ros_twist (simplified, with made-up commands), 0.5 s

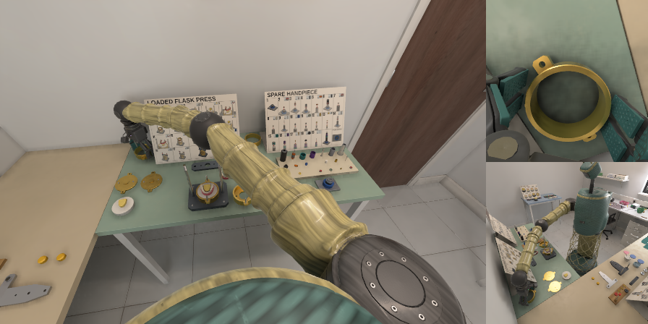R 1023 -36 795, -1 0 -100, 91 41 -1, 101. Base. Head -33 44. Camera 119 -46 1444, 60 -40 -70, -55 -83 0

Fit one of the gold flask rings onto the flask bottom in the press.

twist: {linear: {x: 0.001, y: 0.000, z: -0.001}, angular: {x: -0.01, y: -0.01, z: 0.00}}
gripper: {position: 0.060}
cmd_vel: {linear: {x: 0.000, y: 0.000}, angular: {z: 0.000}}
head: {pan: 0.00, tilt: 0.00}
